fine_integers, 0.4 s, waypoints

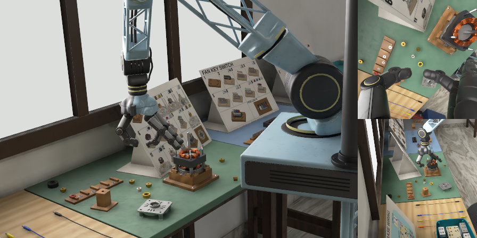R 640 -147 958, 0 0 -100, -98 -19 0, 25, tips 0 -25 158, 30 119 162, 0 23 160, -30 124 157. Base. Camera -184 1257 1524, 42 -86 -29, -90 -42 -6
63998,-14710,95844,24244,-19925,-32,2521,0,-2509,15793,3034,11866,16222,0,2342,15969,-3034,12441,15698,0,0,0

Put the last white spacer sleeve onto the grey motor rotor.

65602,-13132,84384,22101,-22324,28,2540,0,-2491,15738,3034,12422,15662,0,2353,15960,-3034,12397,15747,22,0,-3
